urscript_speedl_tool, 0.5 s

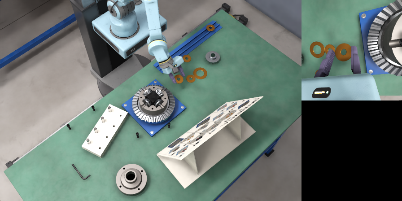R 61 1369 883, 41 80 -44, -74 0 -67, 44. Base. Camera 1453, -3 87 49, 100 4 0

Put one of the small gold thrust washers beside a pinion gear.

speedl(in_tool([0.020, 0.005, -0.029, 0.00, -0.18, 0.00]), a=5)
rq_move(120)
set_base([0.000, 0.000, 0.000])
